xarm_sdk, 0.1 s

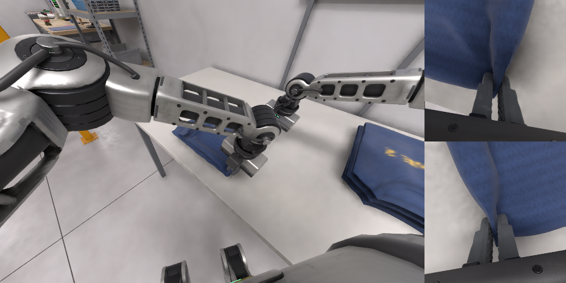R 471 -333 24, 18 11 -98, 83 51 21, 8. L 343 -143 24, 18 11 -98, -83 -51 -21, 9. Base. Head -14 46. Camera 117 -20 405, 68 -17 -72, -25 -97 0
right.set_servo_cartesian([471.2, -332.6, 23.8, 167.8, 0.0, 121.7])
right.set_gripper_position(64)
left.set_servo_cartesian([342.5, -142.8, 23.7, -167.9, 0.1, -58.3])
left.set_gripper_position(66)
base.move(0.0, 0.0, 0.0)
head.move(-14.2, 45.8)

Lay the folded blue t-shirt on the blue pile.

right.set_servo_cartesian([472.6, -331.4, 27.8, 168.0, 0.0, 121.8])
right.set_gripper_position(53)
left.set_servo_cartesian([344.4, -141.8, 28.7, -167.9, 0.2, -58.2])
left.set_gripper_position(55)
head.move(-14.2, 45.7)
